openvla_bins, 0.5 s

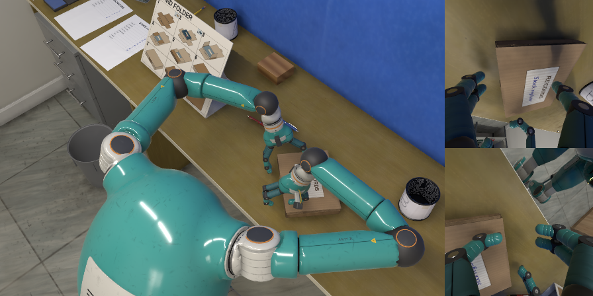R 172 163 1410, -29 55 78, -96 -12 -27, 49, tips 0 -33 131, 12 32 132, -12 33 132. L 210 46 1503, 35 75 56, 93 -25 -25, 111, tips 0 65 146, 12 -64 147, -12 -64 147. Base. Camera 1302, -7 -60 -80

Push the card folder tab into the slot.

150 135 113 142 132 140 128 128 121 138 128 131 135 128 131 136 131 103 149 136 118 141 226 128 128 128 128 128 128 128 128 128 128 128 128
